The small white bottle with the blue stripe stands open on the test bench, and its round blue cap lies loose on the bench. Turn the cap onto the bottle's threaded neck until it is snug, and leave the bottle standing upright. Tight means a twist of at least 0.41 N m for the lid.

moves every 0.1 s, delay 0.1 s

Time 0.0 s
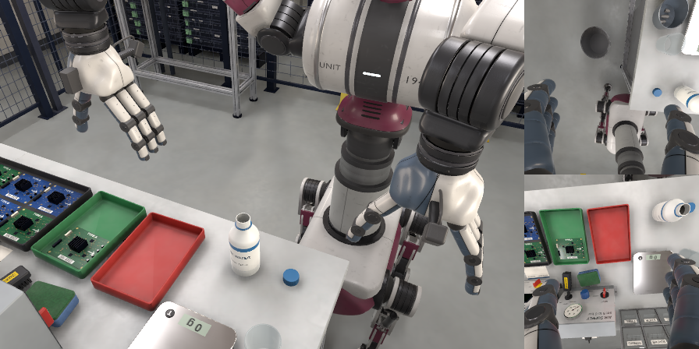C539 R439590386500600500591500458126t500425645i523574647m500574647r477574647e452519464 L548600332500600500409500542126t500576645i523426647m500426647r477426647e598510385

hold
Rr500503499
Rr500511495
Rr500517491
Rr500519489
Rr500514491
Rr500512491
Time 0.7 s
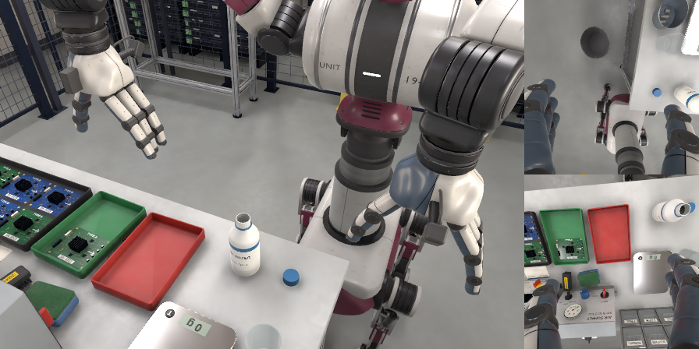C539 R439590386500600500591500458126t500425645i523574647m500574647r477591638e452519464 L548600332500600500409500542126t500576645i523426647m500426647r477426647e598510385

Rr500509493
hold
Rt500501500i500499500m500499500r500504497 Lt500499500i500501500m500501500r500501500
R504502499500496500500t500509500i500491500m500491500 L499502501498502501500t500491500i500509500m500509500r500509500
R511505498500489500500t500512500i500488500m500488500e492508502 L498506502496506502500t500488500i500512500m500512500r500512500
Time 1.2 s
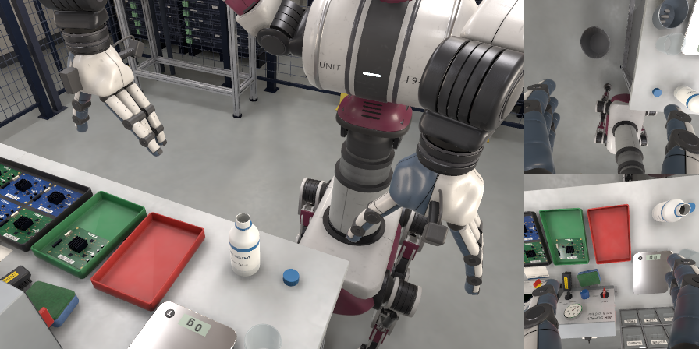C539 R439590386500600500591500459126t500425645i523573647m500573647r477603629e452519464 L548600332500600500409500542126t500575645i523427647m500427647r477427647e598510385

R525511497500476499500t500511500i500489500m500489500e489511500 L496513504492513505500t500489500i500511500m500511500r500511500
R539518495500462499500t500509499i500490499m500490499e492510496 L494520505487522508500t500491500i500511500m500511500r500511500
R549522493500453499500t500508499i500489499m500489499 L493525507485527512500t500493500i500511500m500511500r500511500
R552523492500450498500t500507500i500489500m500489500 L493527507485528514500t500494500i500510500m500510500r500510500
R552523492500450498500t500506500i500488500m500488500 L491526507486528516500t500494500i500504500m500504500r500504500
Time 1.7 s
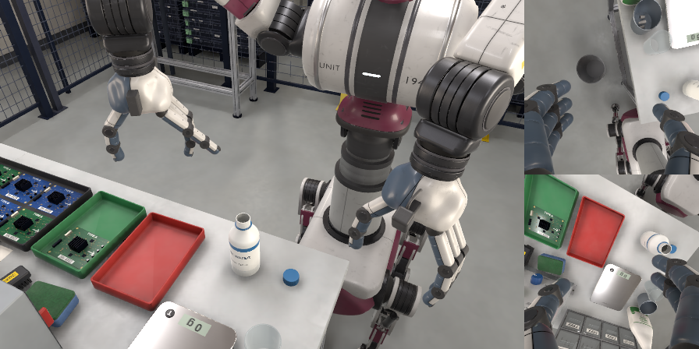C539 R457598384501600501598499518096t500440645i523554646m500554646r477603629e449523462 L545610334483597483429500570098t500560646i523445647m500445647r477445647e603508387

R551524493500451498500t500507500i500487500m500487500 L491527507488528517500t500493500i500503500m500503500r500503500
R552523492501451498500t500508500i500488500m500488500 L492527507490528519500t500499500
R552523491501450498500t500509500i500488500m500488500 L493527506492528520500t500491501i500508500m500508500r500508500
R551524492501450499500t500510500i500495500m500495500 L491528506494528520500t500497499i500501500m500501500r500501500
R551525493501451499500t500510500i500495500m500495500e517506465 L490528507496528521500t500495500i500502500m500502500r500502500
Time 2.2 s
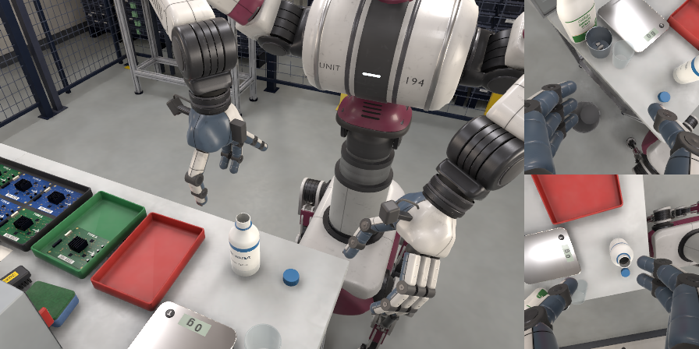C539 R484611380501600504546496589070t500449645i523537647m500537647r477603629e451528448 L539623338444582484472500596084t500554646i523452647m500452647r477452647e620517372

R547526493501453499500t500510500i500496500m500496500 L491527506498527520500t500486499i500505500m500505500r500505500
R541527494501457499500t500510500i500496500m500496500 L494524502500524519500t500500499i500498500m500498500r500498500e563615465
R534530495501462499500t500502500i500499500m500499500 L495524501501522518500e544610481
R529535496500472499500t500507499i500493499m500493499r500498501 L494523502503523517500e524596492
R527540497500481500500t500504500i500499500m500499500r500499500 L493523504505524518500e505584497
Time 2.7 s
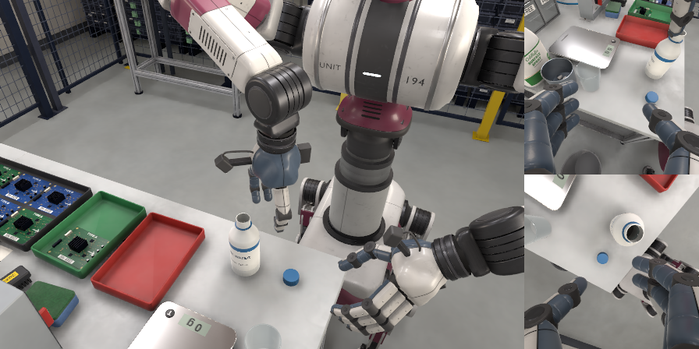C539 R506626376498600506470494595055t500460645i523533647m500533647r477603629e459534430 L533636341420559515518500598081t500549645i523451647m500451647r477451647e649565351

R522546498500490500500t500505500r500500499 L491525505507525519500
R516551497t500506499i500497500m500497500r500501500 L488527506509527520500
R509550498t500503500i500501500m500501500r500501500 L487524507510526518500
R504545500r500501500 L487520508510522515500
R501533500 L490514507508516511500
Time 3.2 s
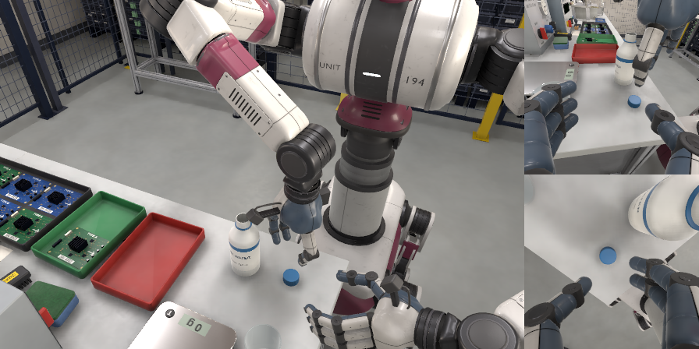C539 R515650375497600506458493590046t500467645i523530646m500530646r477603629e467546416 L528647345423528558560500580084t500551645i523450647m500450647r477450647e639601349

R500522500 L494509506506511506500
R500510500 L497504503503506503500
R500503501
hold
R500500500500499500500
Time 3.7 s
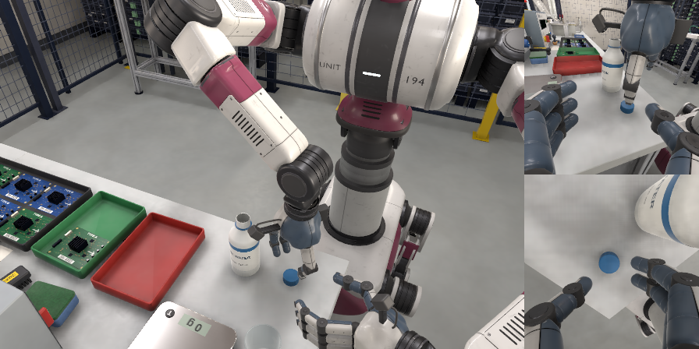C539 R515658375497600505458494591047t500467645i523532646m500532646r477603629e468552412 L526650347430517570571500571084t500551645i523450647m500450647r477450647e625609350

hold
R500500500500500500500
L500500500
R500504500
R500509500
R500515500
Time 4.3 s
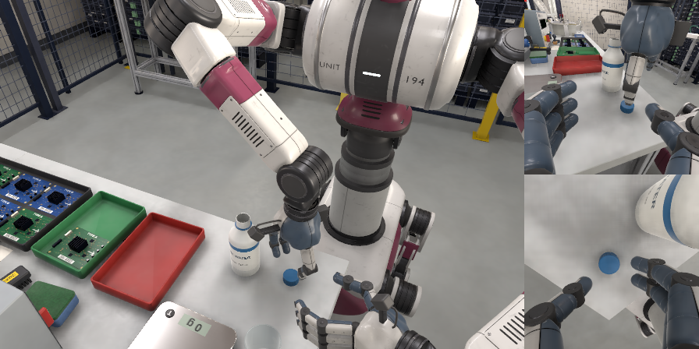C539 R515660375497600506458494590047t500467645i523532646m500532646r477603629e468552412 L526650347430518570571500571084t500551645i523450647m500450647r477450647e626609350

R500519500
R500520500
R500518500
R500513500
R500508500t500503500i500498500m500498500
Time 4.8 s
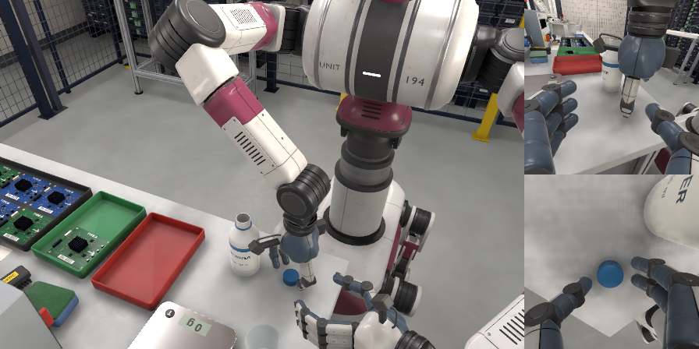C539 R515669375497600506458494590047t500467645i523532646m500532646r477603629e470558409 L526650347430518570571500571084t500551645i523450647m500450647r477450647e626609350

R500504500t500505500i500495500m500495500
Rt500505500
Rt500505500i500495500m500495500
Rt500505500i500495500m500495500
Rt500505500i500495500m500495500
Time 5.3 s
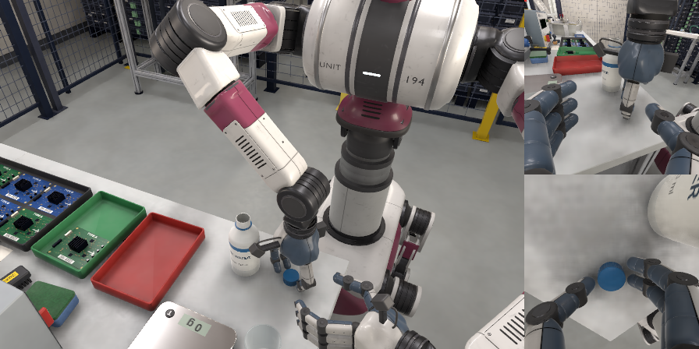C539 R516670375498600505458494590038t500471645i523526646m500526646r477603629e470559409 L526650347430518570571500571084t500551645i523450647m500450647r477450647e626609350

Rt500505500i500495500m500495500
Rt500505500i500495500m500495500
Rt500505500i500495500m500495500
Rt500500499i500495500m500501500
Ri500495500m500501500
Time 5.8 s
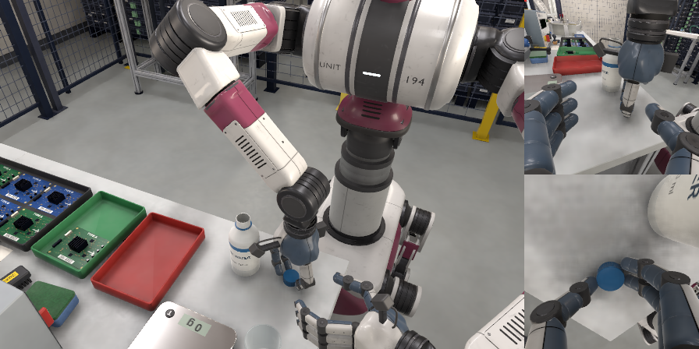C539 R516670375498600505458494590029t500475645i523519646m500522647r477603629e470559409 L526650347430517570571500571084t500551645i523450647m500450647r477450647e626609350

Ri500495500
Ri500495500
R499499500t500499501i500495500
R499497500t500507499i500495498m500493498r500499501
R500492500t500518494i500489495m500485495r500496504
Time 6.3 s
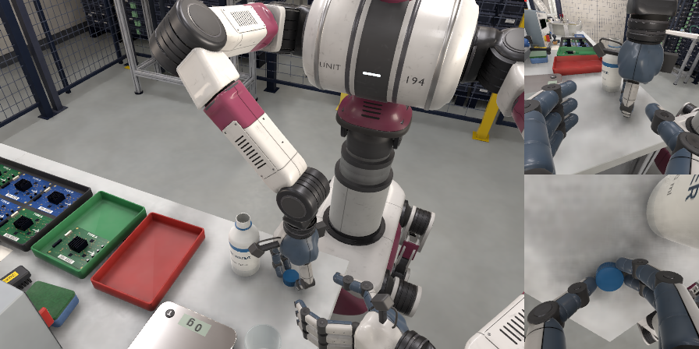C539 R515670375497600505458494590032t500473645i523514647m500523647r477603629e470559409 L526650347430518570571500571084t500551645i523450647m500450647r477450647e626609350

R500487500t500519493r500492507
R500483500t500517494 L499500501
R501481500t500517494i500489495m500487496r500493505 L497501502
R501479500m500486495r500493505 L495502505
R500479500 L493502507
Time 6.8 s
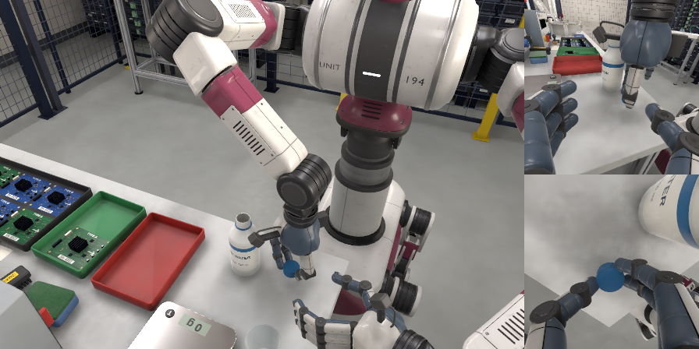C539 R515662375497600505457494590026t500477644i523513646m500520646r477594637e469555411 L525650348430517570571500571084t500551645i523450647m500450647r477450647e625609350

R500480500r500493504 L492502508
R500480500t500518493i500488495m500485495r500494504 L492502508
R500480500t500519493r500494503 L492502509
R500479500r500495503 L492502509
R500480500i500487494m500484494 L492502508
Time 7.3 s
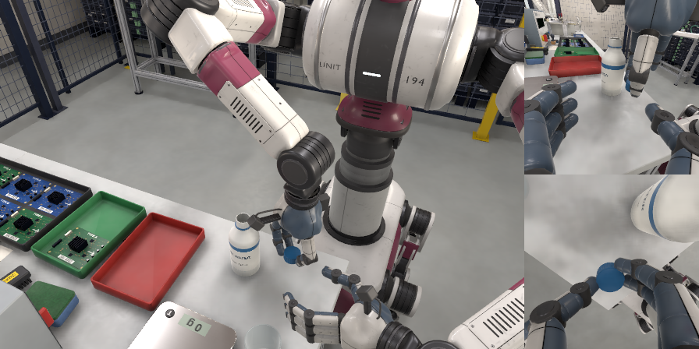C539 R515651375497600505457494590026t500477644i523512645m500520646r477585642e467548414 L521651352430517570571500571084t500551645i523450647m500450647r477450647e624610350

R500480500t500520492r500496502 L491502508
R500480500i500486494m500483494r500498501 L491502509
R500479500t500521492 L492502509
R499480500500495500500t500521491r500499500 L492502508e498505502
R499480500500488500500t500522491m500482493 L492502508
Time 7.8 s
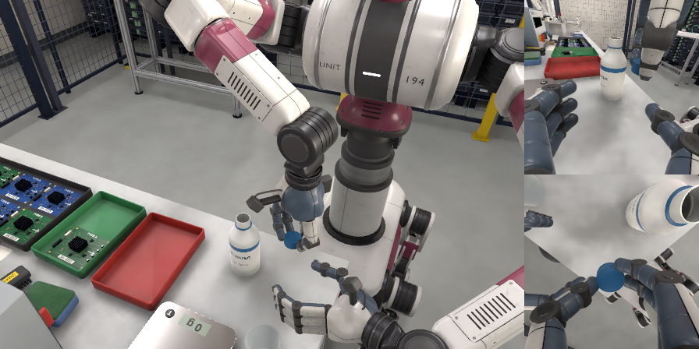C539 R515640376497600505457494590025t500477644i523512645m500520646r477581644e466543418 L516652357430517570571500571084t500551645i523450647m500450647r477450647e622611350

R498480501501474500500i500485494r500498500 L491502508
R497480501501461500500t500522491m500481493r500497501 L492501508
R494481502500454500500t500523490i500484493m500480492r500498501 L492502508
R492482503500452500500 L492502508
R489484503500452500500 L492502509
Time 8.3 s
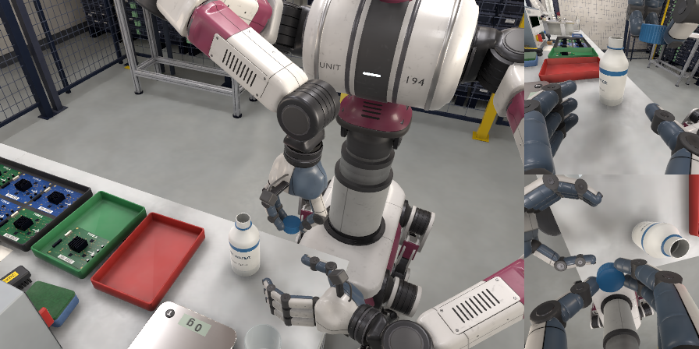C539 R513630376495600503413494549025t500477644i523512645m500520646r477578645e462541422 L512654361430518570571500571084t500551645i523450647m500450647r477450647e620613351

R487486504500452500500 L492502509
R485489505501452500500 L491502508
R483491505501452500500 L491502508
R482493505500452500500 L492502508
R481495506500452500500 L492502508
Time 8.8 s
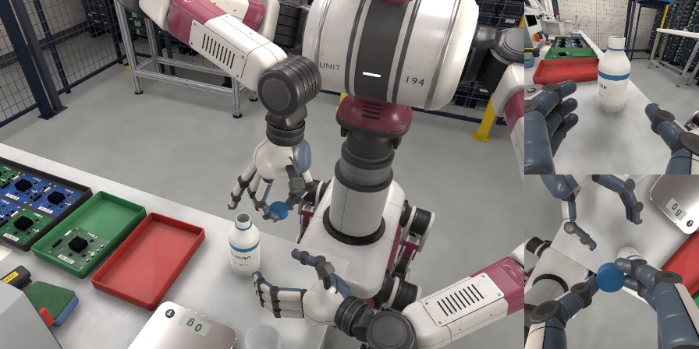C539 R506623378494600498407494464025t500477644i523512645m500520646r477578645e453543430 L508655365430517570571500571084t500551645i523450647m500450647r477450647e617614352

R480497506500452500500 L492502509
R480499506500452500500 L492502509
R480500506501452500500 L492502508500499500500
R480500506501452501500 L492502508
R482500505500452500500 L492502507
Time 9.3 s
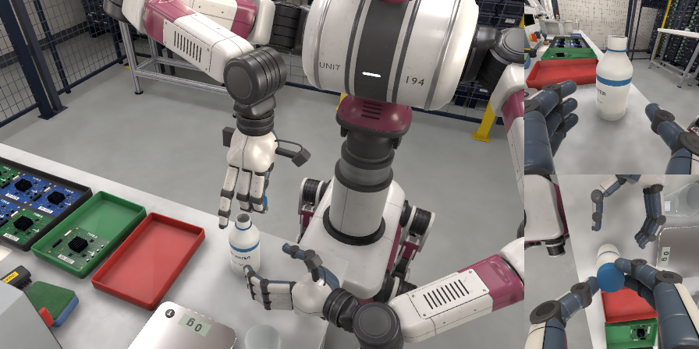C539 R495622381498600495468494406025t500477644i523512645m500520646r477578645e442549440 L503656370430517569570500571084t500551645i523450647m500450647r477450647e614615352

R484500505500452500500 L493501507
R488501504500462500500 L495501505
R493500502500475500500 L497501503
R496500501500488500500
R498500500500496501500
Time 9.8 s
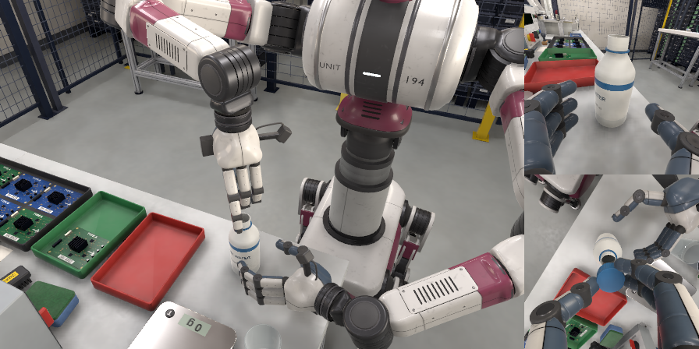C539 R489622383502600494532494406025t500477644i523512645m500520646r477578645e436554447 L500656373430517569570500571084t500551645i523450647m500450647r477450647e612615353

hold
R501500500500500500500
L500500500
R500505500 L495501505
R501512499 L489502512
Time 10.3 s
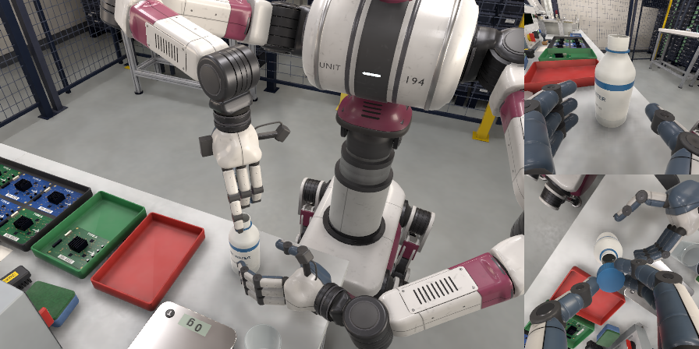C539 R489622383502600494534494406025t500477644i523512645m500520646r477578645e436554447 L500656373430517569570500571084t500551645i523450647m500450647r477450647e612615353

R501518500500499500500 L483504518
R501520500 L481505520e485508507
R500517500 L484504517e486508506
R500512500500500499500 L489503511501500499500e490505504
R500506500 L494502505
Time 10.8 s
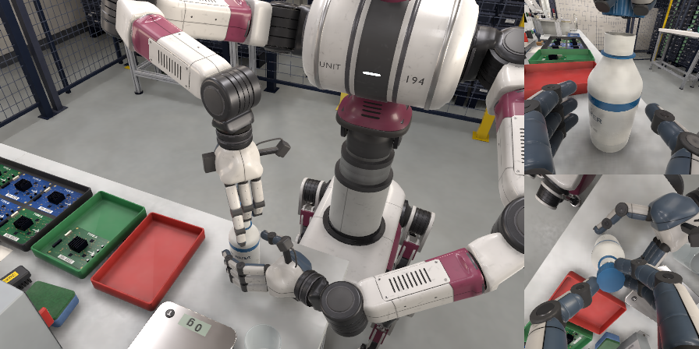C539 R489631383502600494535494406025t500477644i523512645m500520646r477578645e436557445 L492658381430517569570500571084t500551645i523450647m500450647r477450647e606618355

L498500502500500500500
hold
Lt500497501i500502500m500502500r500502500
Lt500494501i500504500m500504500r500504500
Lt500495500
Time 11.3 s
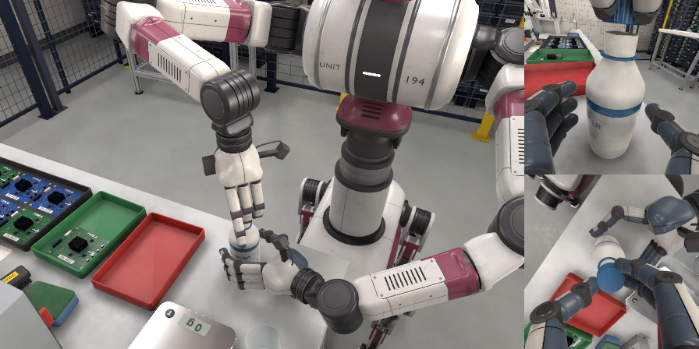C539 R489632383503600494535494406025t500477644i523512645m500520646r477578645e436558445 L491658382430517569570499571082t500550645i523451647m500451647r477451647e604619356

R500500500 Li500504500m500504500r500504500
Li500504500m500504500r500504500
Lt500499500i500504500m500504500r500504500
Lt500499500i500505500m500505500r500505500
Lt500497500i500505500m500505500r500505500
Lt500496500i500505500m500505500r500505500
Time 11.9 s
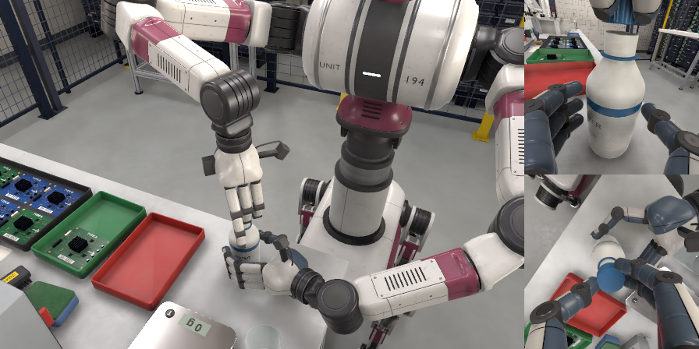C539 R489632383503600494535494406025t500477644i523512645m500520646r477578645e436558445 L491658382430517569570499571071t500546645i523458647m500458647r477458647e604619356

Lt500496500i500505500m500505500r500505500
Lt500495500i500505500m500505500r500505500
Lt500495500i500505500m500505500r500505500
Lt500495500i500505500m500505500r500505500
Lt500495500i500505500m500505500r500501500
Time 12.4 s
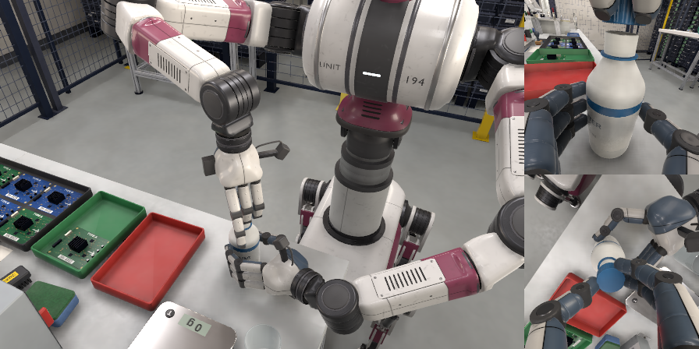C539 R489632383503600494535494406025t500477644i523512645m500520646r477578645e436558445 L491658382430517569570499571059t500540645i523465647m500464647r477464647e604619356

Lt500500499i500501500m500500499
Lt500491499i500504499m500504499r500505499
Lt500480496i500509498m500510498r500511498
Lt500470492i500515497m500516497r500516497
Li500515497
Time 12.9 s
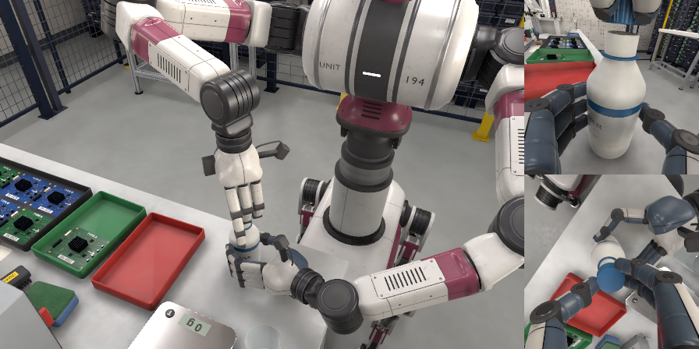C539 R489632383503600494535494406025t500477644i523512645m500520646r477578645e436558445 L491658382430517569570499571055t500539645i523467647m500466646r477466647e604619356

Lt500471492i500516497m500516497r500517497
R500502500
R500504500500500501500
R500505501
R500505501
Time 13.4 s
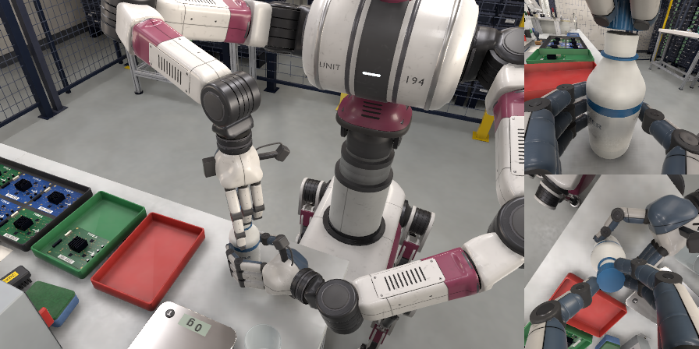C539 R489633383502600494535494406025t500477644i523512645m500520646r477578645e436559445 L491658382430517569570499571054t500538645i523467647m500466646r477466647e604619356

R499506500
R500506500
R500506500
R500506500
R500504500
